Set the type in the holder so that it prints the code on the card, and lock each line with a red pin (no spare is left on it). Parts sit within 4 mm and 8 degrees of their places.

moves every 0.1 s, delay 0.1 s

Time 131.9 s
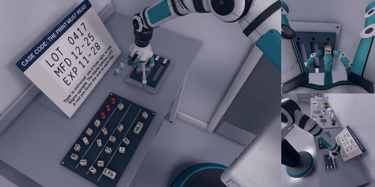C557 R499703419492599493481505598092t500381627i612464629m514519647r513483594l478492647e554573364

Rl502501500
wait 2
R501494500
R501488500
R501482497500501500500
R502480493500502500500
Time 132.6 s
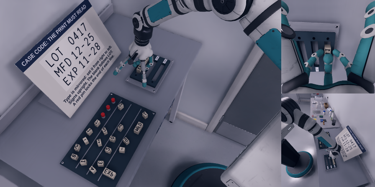C557 R499700419492599493481505598092t500381627i612464629m513518647r513483594l479493647e554570363

R503481482500504500500
R505485470500507499500
R506490454500511499500
R507494442499513499500
R508497436499514499500
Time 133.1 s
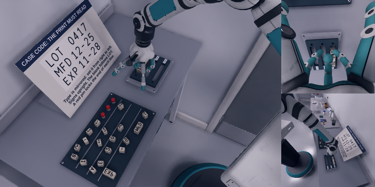C557 R501692403492600494495505600092t500381627i612464629m513518647r513483594l479493647e555555353

R508498435499515499500
R508500439499514499500
R507502446499512499500
R506505455498510499500
R505508464498509499500
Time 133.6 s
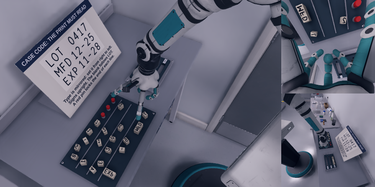C557 R504693371492600496520506598092t500381627i612464629m513518647r513483594l479493647e553545340

R504509475499506499500
R503509483500504500500
R502507490
R502504496
R502502499499500500500
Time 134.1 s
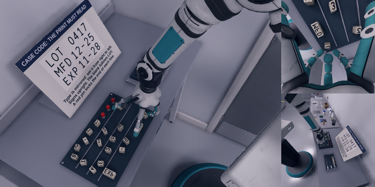C557 R505698360493600495528506596092t500381627i612464629m513518647r513483594l479493647e550546337

hold
hold
hold
R501504499
R501510498500499500500
R502512499
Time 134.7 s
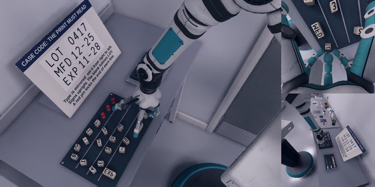C557 R505700360493600495528507596092t500381627i612464629m513518647r513483594l479493647e549548338

R501511500
R501508500
R501504500
hold
hold
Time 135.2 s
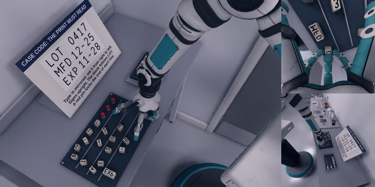C557 R505704360493600495528507596092t500381627i612464629m513518647r513483594l479493647e547550339

hold
Rm496495500l506502500
hold
hold
hold
Rm498498499l503501499
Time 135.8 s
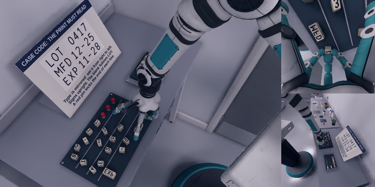C557 R505704360493600495528507596089t500381627i612464629m511514647r513483594l483494647e547550339

Rm497496499l504502498
Rm496496499l505502498
Rm495495498l505503497
Rm494495497l506504497
Rm494495496l506504496
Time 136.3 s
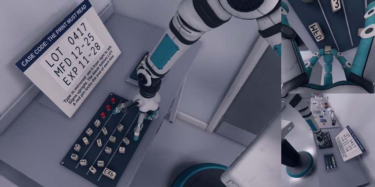C557 R505704360493600495528507596088t500381627i612464629m510513648r513483594l484494647e547550339

hold
hold
R502494500
R502487500
R501480502
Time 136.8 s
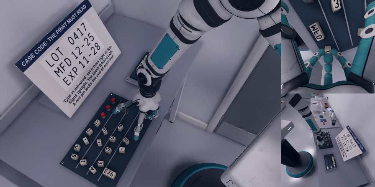C557 R505702360493600495528507596088t500381627i612464629m510513647r513483594l484494647e548549338

R500477506500499500500
R498479516500496500500
R496484529500494500500
R494489543500491500500
R493493553500488500500
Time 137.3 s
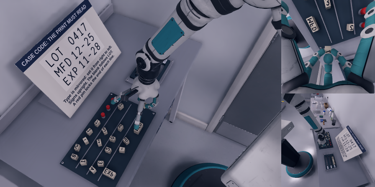C557 R503693372494600494519507598088t500381627i612464629m510513647r513483594l484494647e553546341

R492496559500486500500
R492498560500486501500
R492501556501487501500
R493503550501489500500
R494506542501491500500
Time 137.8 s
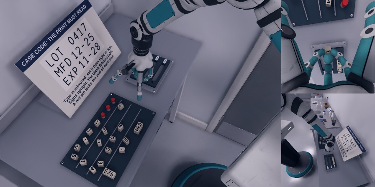C557 R498693404495600492493507599088t500381627i612464629m510513647r513483594l484494647e553559355

R496509534501492501500
R498510524500494501500
R499509515500497500500
R500507508501498500500
R501504504
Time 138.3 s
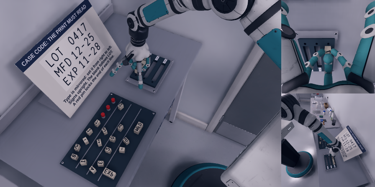C557 R496698414496600492485507599088t500381627i612464629m510513647r513483594l484494647e552570361

R501502501
R501501500
hold
hold
hold
R502500501500501501500
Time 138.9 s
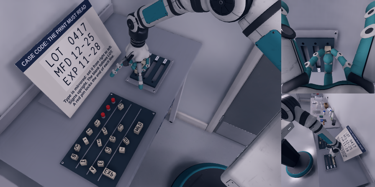C557 R496699414496600492485507599088t500381627i612464629m510513647r513483594l484494647e552571361

R503501503500502501500
R503502503
R502503502
R501504501
R501504500
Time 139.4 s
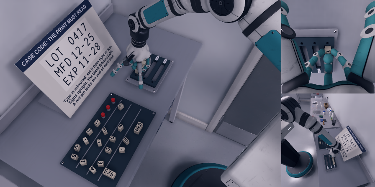C557 R497701416495600492486507599088t500381627i612464629m510513647r513483594l484494647e552572362

R502504500
R502504500
hold
R501500500
hold
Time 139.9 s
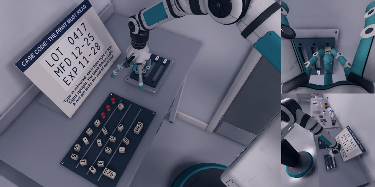C557 R497703416495600492486507599088t500381627i612464629m510512647r513483594l484494647e552573363

hold
Rm505507500l493498500
Rl492497500
Rm505507500l492497500
Rl496499500
Rm500501500l500501500
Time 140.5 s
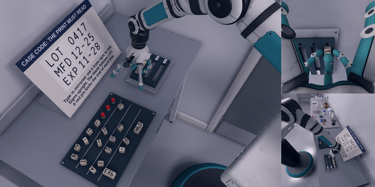C557 R497703416495600492486507599093t500381627i612464629m515519647r513483594l476491646e552573363

Rm499499500l502502500
hold
Rm499499500
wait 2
R502494500
R502488500
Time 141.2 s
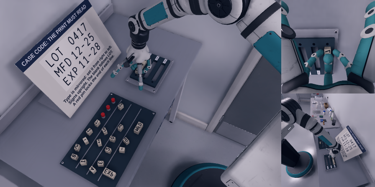C557 R497702416495600492486507599092t500381627i612464629m514518647r513483594l478493646e552573362

R502483498500498500500
R502481496500495500500
R501482491500488500500
R502485483500480500500
R503490475500470500500
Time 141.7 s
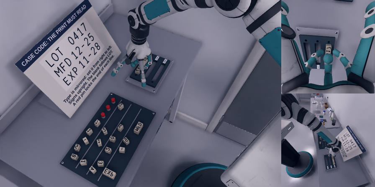C557 R497694412496600492469507595092t500381627i612464629m514518647r513483594l478493646e553565359

R504494469500461500500
R504498465500456499500
R503499464500454499500
R503499464500453500500
R504499464499453500500
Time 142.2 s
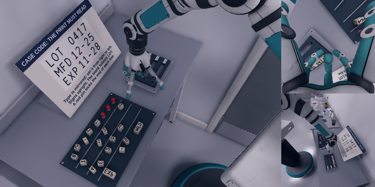C557 R499692394503600492410506543092t500381627i612464629m514518647r513483594l478493646e551557351

R504499465500454500500
R503498466500454500500
R502498465500453500500
R502499465500453500500
R503499465500454499500
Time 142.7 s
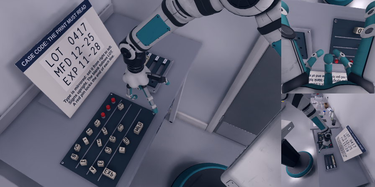C557 R500692375508600498409507459092t500381627i612464629m514518647r513483594l478493646e548550340

R502499465500454499500
R502499466500454500500
R502500467500455500500
R502500469500459500500
R502502471499463500500
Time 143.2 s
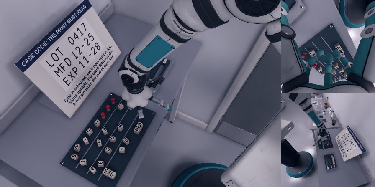C557 R500693357508600506470508405092t500381627i612464629m514518647r513483594l478493646e547545329

R501505476499469500500
R501508481500475501500
R501509487500482501500
R502508491500488500500
R502507495500494500500
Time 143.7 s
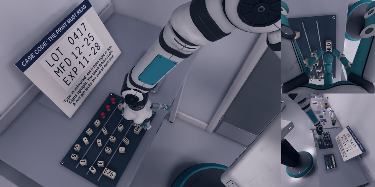C557 R500697348505600508512507401092t500381627i612464629m514518647r513483594l478493646e544546325

R501505498500498500500
hold
R502500500
hold
hold
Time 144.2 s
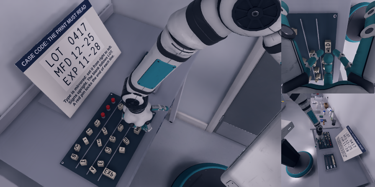C557 R500698347505600508514507401092t500381627i612464629m514518647r513483594l478493646e543547325

hold
R501504500
R501509499
R501511499
R501510500
R501508500
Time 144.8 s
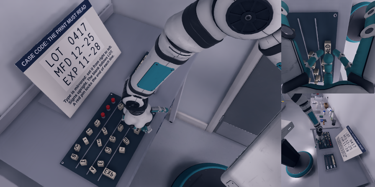C557 R500702347505600508514507401092t500381627i612464629m513518647r513483594l478493646e541550325

R501504500
R501501500
hold
hold
Rm495493500l508502500
hold
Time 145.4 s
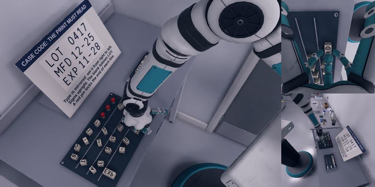C557 R500704347505600508514507401090t500381627i612464629m512516647r513483594l481494647e540551326

Rl507502500
Rm497496499l505502500
Rm495495498l507503499
R502500500m493494496l509504497
R502500500m492492495l511505495
Rm490491493l512506493
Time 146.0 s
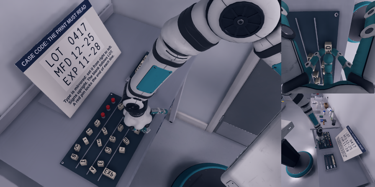C557 R500704347505600508514507401088t500381627i612464629m510513648r513483594l485494648e540551326

Rm488490492l511507493
Rm487490491l510508493
hold
hold
hold
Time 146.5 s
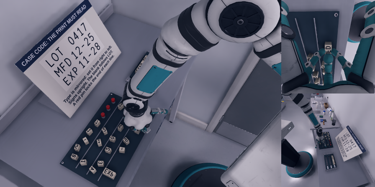C557 R500704347505600508514507401088t500381627i612464629m509513647r513483594l485494648e540551326

R501494500
R501487500
R502480501500502501500
R502477503499505501500
R504479510499512500500
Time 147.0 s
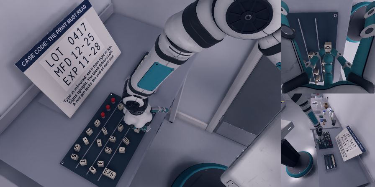C557 R500699348504600508512507401087t500381627i612464629m509513647r513483594l484495648e544546325

R505483519500520499500
R507489529500530500500
R510494535500538500500
R511497540500543500500
R511499542500545500500
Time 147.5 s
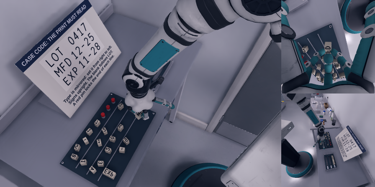C557 R504692363508600503453507412087t500381627i612464629m509513647r513483594l484495648e549545333

R511499542500546500500
R510499541501546500500
R509499541501546500500
R509499541500546500500
R509498542500546500500
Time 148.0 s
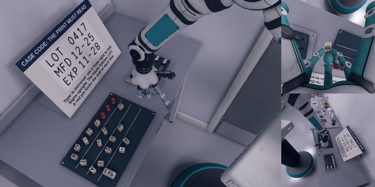C557 R508692386508600496403507478087t500381627i612464629m509513647r513483594l484495648e553551346

R509498542501545500500
R509499542501545500500
R509500541500546500500
R509499541500546500500
R509499540500544500500
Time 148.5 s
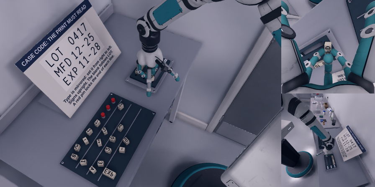C557 R512692406504600492415508552087t500381627i612464629m509513647r513483594l484495648e558558358

R508501538501541501500
R507503534501537501500
R506506528501531500500
R505509523500524500500
R504510516500517500500
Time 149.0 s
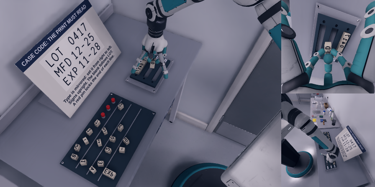C557 R515695424498600492468507594087t500381627i612464629m509513647r513483594l484495648e561566366

R503509511501512500500
R502506506501507501500
R501503503
R501502500
R501501499500500500500
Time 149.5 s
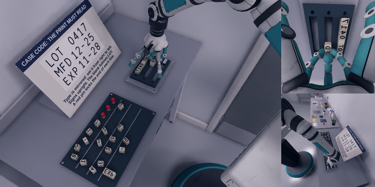C557 R516699429496600492483507598087t500381627i612464629m509513647r513483594l484495648e562570369

hold
hold
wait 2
R502500501499501499500
R502500502499502499500
R502502502
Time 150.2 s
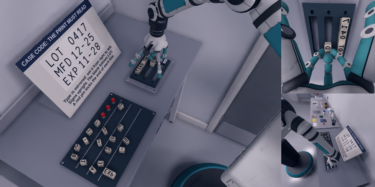C557 R516699429497600491484508598087t500381627i612464629m509513647r513483594l484495648e562571369

R502502501
R502504500
R502504500
R502505500
R503505501
